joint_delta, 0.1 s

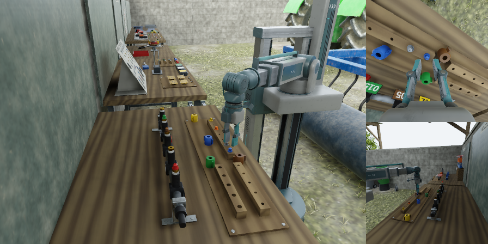R joints 53 93 59 59 0 -93 7, 399 -460 86, 0 -1 -100, 87 50 0, 27. Torso joints 651. Camera 1237 -783 568, -90 15 -41, 16 99 -1

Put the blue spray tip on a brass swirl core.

R500492500499500507500500
